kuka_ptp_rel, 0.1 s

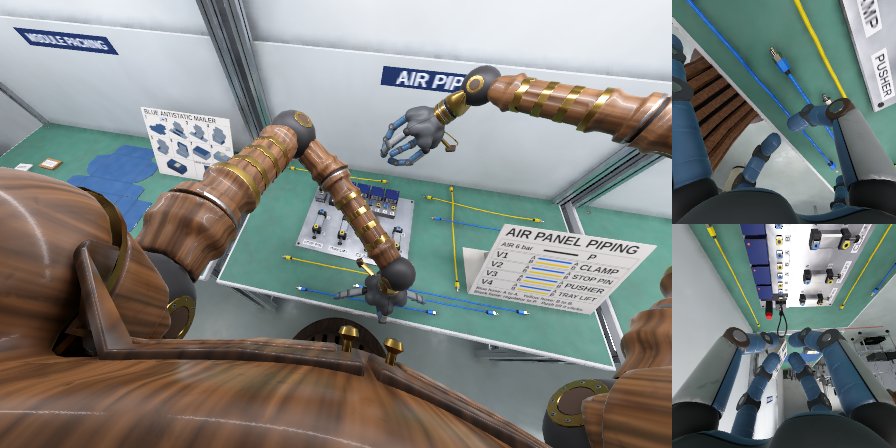R joints 39 95 -101 97 119 -52 -88, 705 -7 342, -3 58 -81, -69 58 44, 26, tips 0 -23 179, 23 0 178, 0 22 178, -23 0 178. L joints 4 78 -125 124 59 -69 -39, 304 -82 59, -1 0 -100, 98 20 -1, 20, tips 0 20 163, 146 0 157, 0 -20 163, -146 0 158. Torso joints 443. Base. Camera 103 15 871, 49 13 -86, 25 -97 0

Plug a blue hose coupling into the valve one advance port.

R: GRIP(26.4)
L: PTP_REL {A1 -0.17, A2 -1.13, A3 -0.90, A4 -1.35, A5 -1.08, A6 0.59, A7 -0.31}
L: GRIP(20.1)
